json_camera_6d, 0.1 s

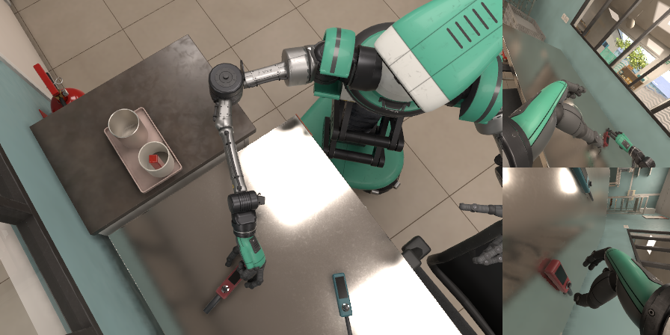R -32 289 1126, -49 72 50, 74 64 -19, 60, tips 15 9 124, 23 84 126, 6 84 125, -10 40 66, -22 39 60. L 489 144 902, -97 21 13, -18 -95 24, 96, tips 15 12 123, 21 -106 124, 4 -106 125, -13 -107 122, -28 -104 102. Camera 1194, -1 -26 -97
{"right": {"position": [-0.032, 0.289, 1.126], "rotation": [0.456, -0.277, 0.846, 0.743, 0.641, -0.190], "gripper": 0.060, "thumb": [0.015, 0.009, 0.124], "index": [0.023, 0.084, 0.126], "middle": [0.006, 0.084, 0.125], "ring": [-0.010, 0.040, 0.066], "little": [-0.022, 0.039, 0.060]}, "left": {"position": [0.489, 0.144, 0.902], "rotation": [-0.180, -0.209, -0.961, -0.178, -0.954, 0.240], "gripper": 0.096, "thumb": [0.015, 0.012, 0.123], "index": [0.021, -0.106, 0.124], "middle": [0.004, -0.106, 0.125], "ring": [-0.013, -0.107, 0.122], "little": [-0.028, -0.104, 0.102]}}

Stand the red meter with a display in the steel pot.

{"right": {"position": [-0.035, 0.292, 1.131], "rotation": [0.457, -0.276, 0.846, 0.742, 0.643, -0.191], "gripper": 0.060, "thumb": [0.015, 0.009, 0.124], "index": [0.023, 0.085, 0.126], "middle": [0.006, 0.085, 0.125], "ring": [-0.010, 0.040, 0.066], "little": [-0.022, 0.039, 0.060]}, "left": {"position": [0.489, 0.144, 0.902], "rotation": [-0.179, -0.209, -0.961, -0.178, -0.954, 0.240], "gripper": 0.096, "thumb": [0.015, 0.012, 0.123], "index": [0.021, -0.106, 0.124], "middle": [0.004, -0.106, 0.125], "ring": [-0.013, -0.107, 0.122], "little": [-0.028, -0.104, 0.102]}}
